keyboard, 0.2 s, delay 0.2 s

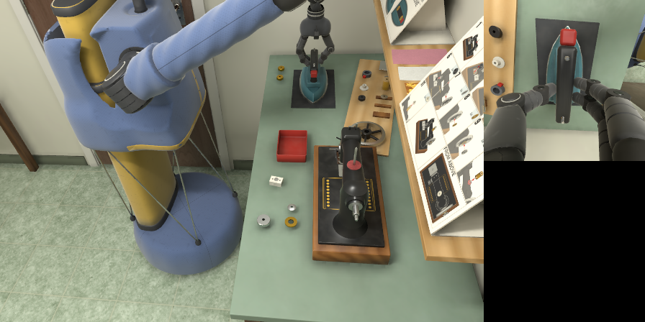R 198 893 1442, 0 100 0, -99 0 13, 28, tips 0 -25 176, 15 25 177, -15 25 178. Base. Camera 1801, -7 70 71, 100 9 0

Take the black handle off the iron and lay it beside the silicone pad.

> a1 r1 x19 thumb 0 2 -2 index 0 -3 0 middle 0 -3 -1
